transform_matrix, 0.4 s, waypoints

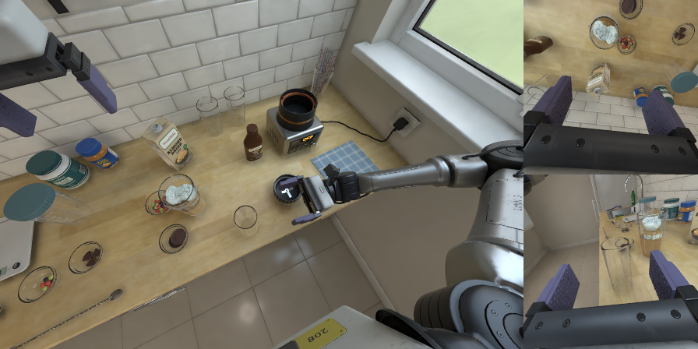R 322 -155 165, 10 99 6, 99 -10 0, 94. L 497 143 450, 0 0 -100, 0 100 0, 94. Camera 218 -26 621, 42 -18 -89, -40 -91 0
right matrix: -0.004 0.995 0.101 0.322 -0.064 -0.102 0.993 -0.155 0.998 -0.002 0.064 0.165; gripper: 0.094
left matrix: -1.000 -0.002 0.000 0.497 -0.002 1.000 -0.001 0.143 0.000 -0.001 -1.000 0.450; gripper: 0.094

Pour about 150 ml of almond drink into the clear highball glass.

right matrix: -0.004 0.995 0.102 0.322 -0.064 -0.102 0.993 -0.155 0.998 -0.002 0.064 0.165
left matrix: -0.994 -0.097 -0.050 0.498 -0.097 0.995 -0.015 0.154 0.051 -0.010 -0.999 0.435
